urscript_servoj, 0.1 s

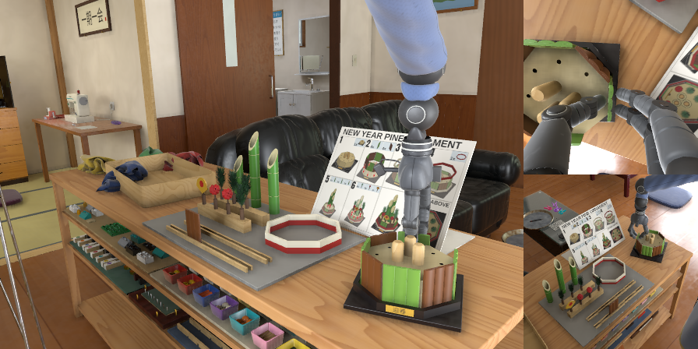R joints 74 50 -104 70 -61 -2 91, 815 -544 100, 2 0 -100, 94 35 2, 15, tips 0 -19 176, 15 18 178, -15 18 178. Torso joints 932. Camera -20 -967 476, 66 71 -25, 73 -69 -4
servoj([1.2951, 0.8698, -1.8109, 1.2166, -1.0715, -0.0336, 1.5803])
rq_move(230)
set_thumb([0.000, -0.019, 0.176])
set_index([0.015, 0.018, 0.178])
set_middle([-0.015, 0.018, 0.178])
set_torso([0.932])

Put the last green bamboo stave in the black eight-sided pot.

servoj([1.2943, 0.8697, -1.8111, 1.2164, -1.0702, -0.0341, 1.5801])
rq_move(220)
set_thumb([0.000, -0.025, 0.177])
set_index([0.015, 0.019, 0.178])
set_middle([-0.015, 0.019, 0.178])
